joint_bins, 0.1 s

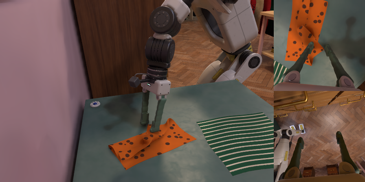R joints 21 127 -57 144 -20 -14 115, 181 -529 886, -2 0 -100, 0 -100 0, 124. L joints -16 129 -5 93 -26 10 -33, 541 677 899, 21 13 -97, 41 -91 -4, 44. Torso joints 430. Camera 629 1288 1337, -8 -89 -45, -99 13 -8

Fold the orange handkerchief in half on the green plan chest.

128 128 127 128 128 128 128 255 128 128 128 128 128 128 128 91 128
